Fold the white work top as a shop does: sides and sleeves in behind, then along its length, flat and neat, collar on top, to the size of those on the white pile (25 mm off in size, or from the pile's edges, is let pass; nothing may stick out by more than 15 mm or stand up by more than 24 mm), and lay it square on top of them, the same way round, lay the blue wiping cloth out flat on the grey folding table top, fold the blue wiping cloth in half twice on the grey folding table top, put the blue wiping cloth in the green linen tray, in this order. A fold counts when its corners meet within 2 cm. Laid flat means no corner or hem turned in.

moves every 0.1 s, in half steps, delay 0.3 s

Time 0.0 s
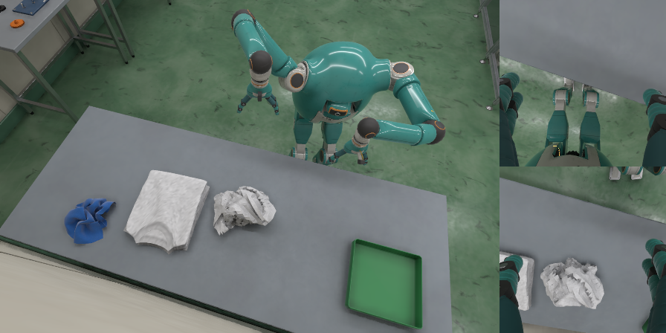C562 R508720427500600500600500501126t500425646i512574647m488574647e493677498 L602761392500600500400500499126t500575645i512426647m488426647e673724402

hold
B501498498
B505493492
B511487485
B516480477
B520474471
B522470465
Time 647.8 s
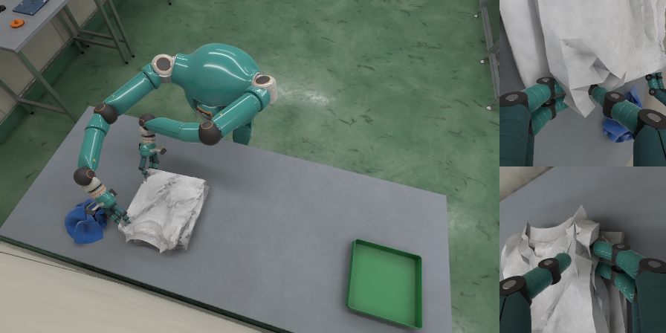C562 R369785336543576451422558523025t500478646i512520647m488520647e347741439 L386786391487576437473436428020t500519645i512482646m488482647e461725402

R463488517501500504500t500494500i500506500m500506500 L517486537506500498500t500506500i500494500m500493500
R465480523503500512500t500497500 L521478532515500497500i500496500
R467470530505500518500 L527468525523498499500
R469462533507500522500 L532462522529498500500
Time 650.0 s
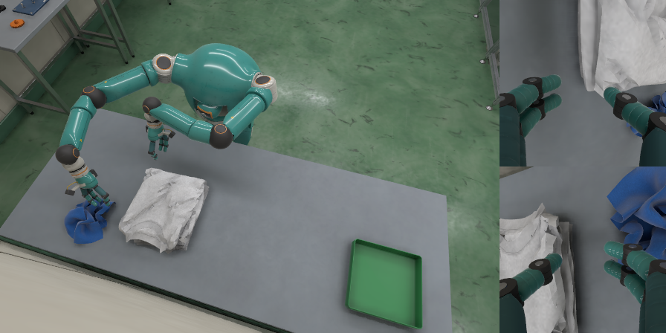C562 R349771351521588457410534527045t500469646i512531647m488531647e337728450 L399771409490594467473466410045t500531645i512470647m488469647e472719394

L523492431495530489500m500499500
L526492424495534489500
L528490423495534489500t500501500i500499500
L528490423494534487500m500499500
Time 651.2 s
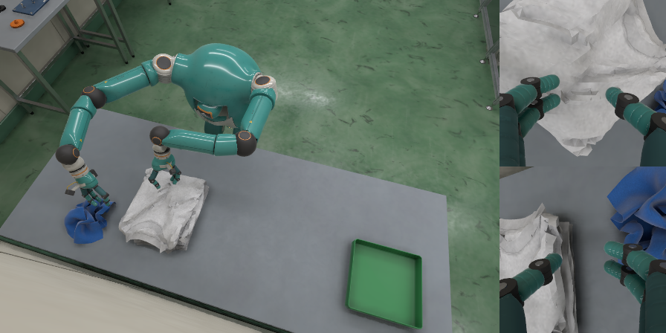C562 R349771351521588457410534527045t500469646i512531647m488531647e337728450 L414766368489593465419471449049t500533645i512468647m488468647e494717385

L515512437493534493500
L515516437493534493500
L515516437493534493500
L514516438493536493500
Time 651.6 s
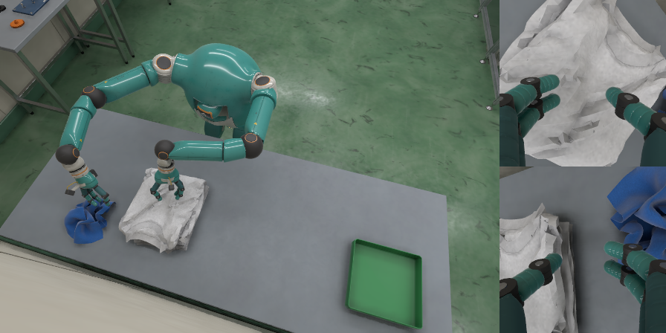C562 R349771351521588457410534527045t500469646i512531647m488531647e337728450 L418767353486592464407475473049t500534645i512467647m488468647e499718383

L514518438494536494500
L515518439494534494500
L513518441494534494500
L510520447494532494500
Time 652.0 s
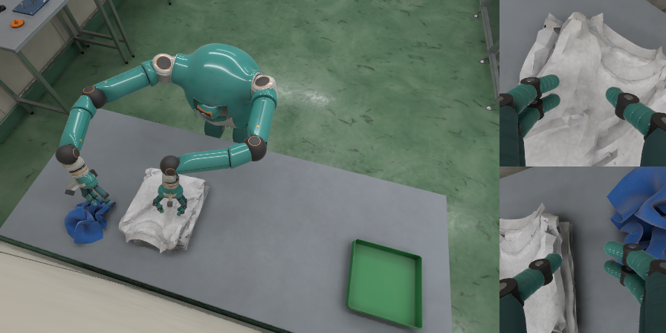C562 R349771351521588457410534527045t500469646i512531647m488531647e337728450 L421771340482591464402480499049t500534645i512467647m488468647e503721382

L507524457492528496500
L505530468495518496500
L503536479
L498540487
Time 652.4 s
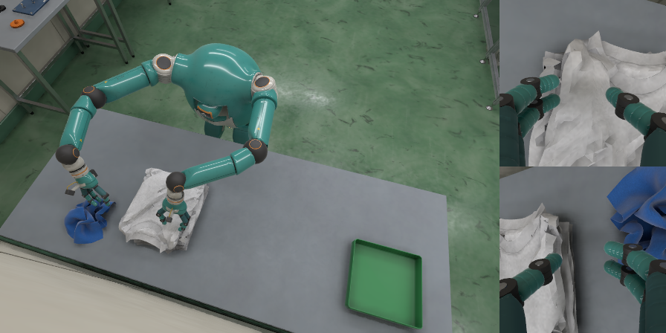C562 R349771351521588457410534527045t500469646i512531647m488531647e337728450 L423775328477591465404484524049t500534645i512467647m488468647e504725382

L496540491
L498534494
L499524496
L499514498
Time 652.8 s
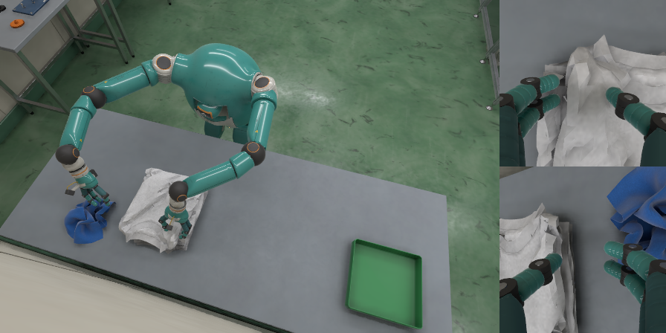C562 R349771351521588457410534527045t500469646i512531647m488531647e337728450 L424783323476591466405486529049t500534645i512467647m488468647e502729382

hold
hold
hold
Lm500499500
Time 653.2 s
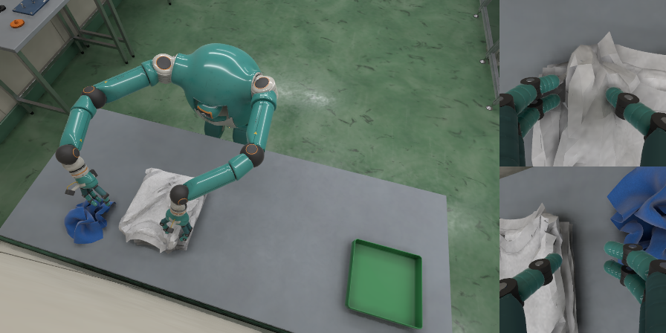C562 R349771351521588457410534527045t500469646i512531647m488531647e337728450 L423787322476591465405486529049t500534645i512467647m488468647e501732382

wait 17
Lm500500499
hold
hold
Lm500500501
hold
hold
hold
hold
hold
hold
hold
hold
L502500499499500498500m500499499
L502500499498500494500
L500498500496500491500
L498496501497500488500
L498496501495500486500m500500501
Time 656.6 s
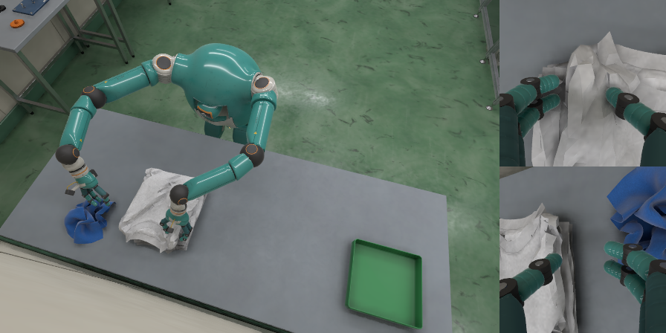C562 R349771351521588457410534527045t500469646i512531647m488531647e337728450 L424787322477591465405487529049t500534645i512467647m488468647e501732382

L500498500494500484500
L502498499495500486500
L504496499495500486500
L518498495495500486500
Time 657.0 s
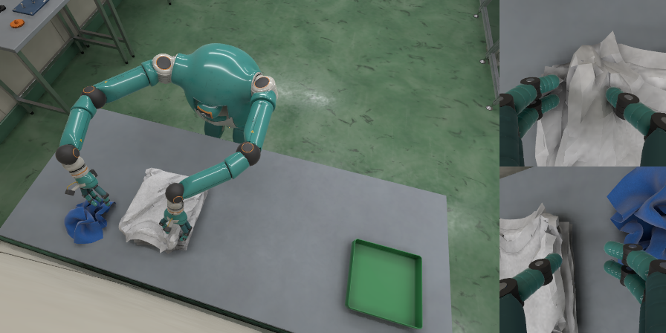C562 R349771351521588457410534527045t500469646i512531647m488531647e337728450 L423787323484591463405495529049t500534645i512467647m488467646e497730383

L529500493497500488500
L529500493496500491500
L522500493498500494500
hold
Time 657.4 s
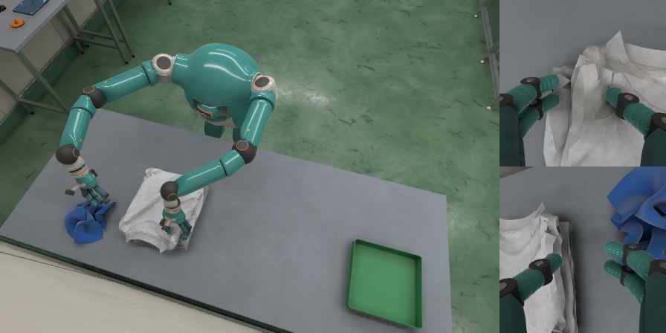C562 R349771351521588457410534527045t500469646i512531647m488531647e337728450 L425786322494591459405506529050t500534645i512467647m488467647e493729384

hold
L500500500
hold
hold
